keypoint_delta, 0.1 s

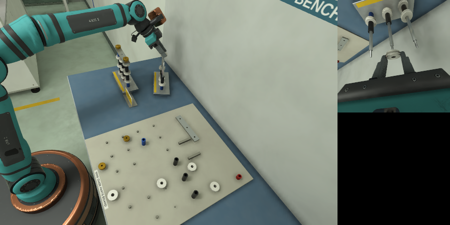R 23 489 822, 63 78 2, -4 0 100, 34. Base. Camera 701, 7 75 65, 100 -10 0

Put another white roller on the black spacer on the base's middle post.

R499517500500500534502500466 B500500500
